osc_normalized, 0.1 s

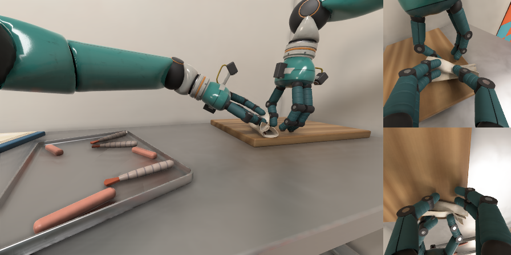R 463 -349 892, 4 14 -99, -99 14 -2, 29, tips 0 -24 146, 12 23 146, -12 22 147. L 484 -299 904, -33 -83 -45, -86 46 -22, 22, tips 0 19 146, 12 -19 146, -12 -20 146. Base. Head -18 12. Camera 184 -29 958, 93 -30 -21, -31 -95 0

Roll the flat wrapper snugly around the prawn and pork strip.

[0.006, 0.003, 0.005, 0.004, 0.014, 0.013, 0.53, 0.000, 0.000, 0.000, 0.000, 0.000, 0.000, 0.000, 0.000, 0.000, 0.000, 0.000, 0.000, 0.000, 0.000, 0.000, 0.65, 0.000, 0.000, 0.000, 0.000, 0.000, 0.000, 0.000, 0.000, 0.000, 0.000, 0.000, 0.000, 0.000, 0.000]
